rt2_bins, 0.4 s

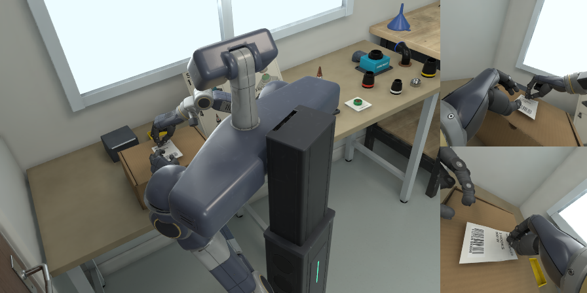R 501 -95 969, 24 22 -95, 70 64 32, 0, tips 15 49 122, 24 53 126, 6 53 125, -10 43 56, -22 42 51. L 390 -22 1009, 66 -66 -35, -74 -50 -45, 17, tips 15 -31 124, 24 -62 125, 6 -63 125, -10 -40 66, -21 -39 59. Base. Camera -434 565 1807, 55 -56 -62, -77 -63 -11

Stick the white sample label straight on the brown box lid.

0 122 130 128 128 128 128 255 128 128 128 128 128 128 128 128 128 128 128 128 128 128 128 132 139 134 128 128 128 210 128 128 128 128 128 128 128 128 128 128 128 128 128 128 128 128 128 128
